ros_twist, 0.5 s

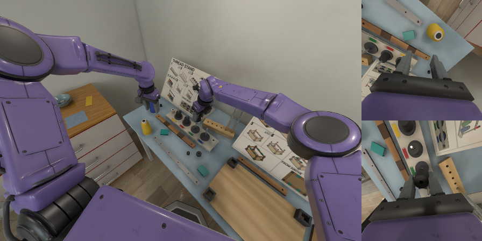R 576 77 950, 9 14 -99, 81 -58 0, 36. L 521 321 981, 0 0 -100, 9 100 0, 50. Base. Camera 124 26 1442, 61 20 -77, 32 -95 0

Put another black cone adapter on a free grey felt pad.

right_twist: {linear: {x: 0.000, y: 0.003, z: -0.006}, angular: {x: 0.00, y: 0.00, z: 0.01}}
right_gripper: {position: 0.000}
left_twist: {linear: {x: 0.000, y: 0.000, z: 0.000}, angular: {x: 0.00, y: 0.00, z: 0.00}}
left_gripper: {position: 0.050}
cmd_vel: {linear: {x: 0.000, y: 0.000}, angular: {z: 0.000}}
